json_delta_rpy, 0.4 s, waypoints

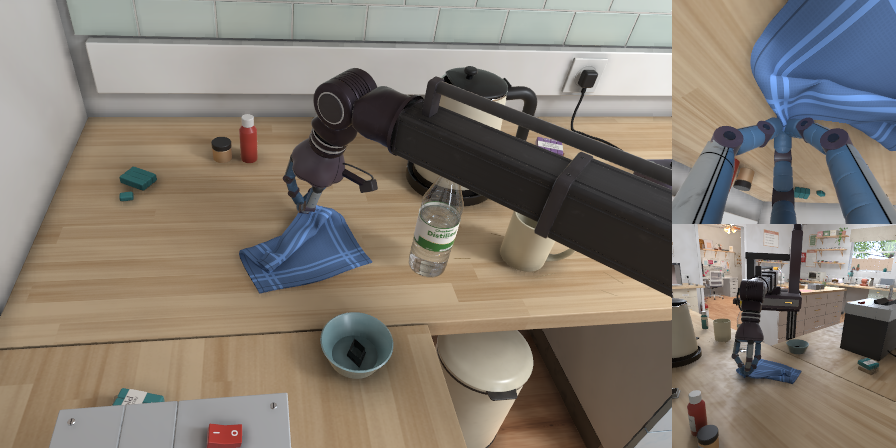R 943 -22 40, 32 -4 -95, 23 97 4, 0, tips 0 -10 147, 6 5 147, -4 1 146. Camera 484 544 623, 42 -63 -66, -79 -61 7

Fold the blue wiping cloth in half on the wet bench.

{"arm": {"position": {"x": -24.2, "y": 5.8, "z": 27.4}, "rotation": {"roll": 1.0, "pitch": -14.6, "yaw": -10.9}, "thumb": {"thumb_x": 0.0, "thumb_y": 2.8, "thumb_z": -1.2}, "index": {"index_x": -3.6, "index_y": -2.8, "index_z": -2.0}, "middle": {"middle_x": 4.7, "middle_y": -1.7, "middle_z": -2.7}}}
